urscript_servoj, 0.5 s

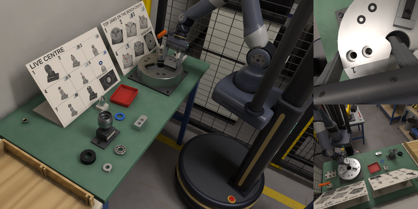R joints -14 38 99 37 51 -119, 427 197 126, -13 45 -88, 96 28 0, 76. Torso joints 529. Base. Camera -291 1123 863, 47 -57 -67, -70 -71 11
servoj([-0.2380, 0.6597, 1.7317, 0.6512, 0.8841, -2.0738])
rq_move(79)
set_torso([0.529])
set_base([0.000, 0.000, 0.0000])

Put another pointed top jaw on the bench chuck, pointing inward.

servoj([-0.2350, 0.6874, 1.7335, 0.6670, 0.8710, -2.0968])
rq_move(107)
